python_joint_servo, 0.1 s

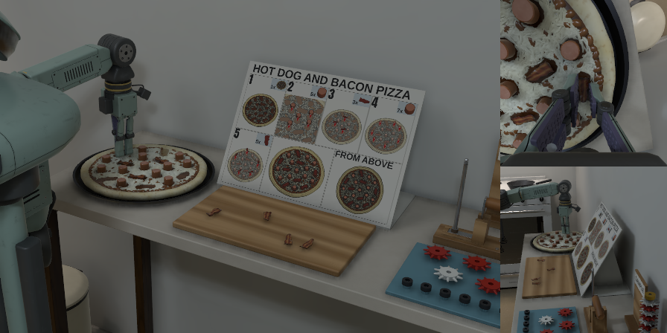R joints -55 105 85 69 77 99 7, 804 201 39, 0 0 -100, 40 92 0, 13. Torso joints 563. Camera -501 -775 711, 82 39 -41, 44 -90 3
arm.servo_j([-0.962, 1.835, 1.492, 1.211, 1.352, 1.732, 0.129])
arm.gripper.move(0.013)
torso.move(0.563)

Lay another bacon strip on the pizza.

arm.servo_j([-0.962, 1.834, 1.493, 1.213, 1.352, 1.730, 0.128])
arm.gripper.move(0.028)
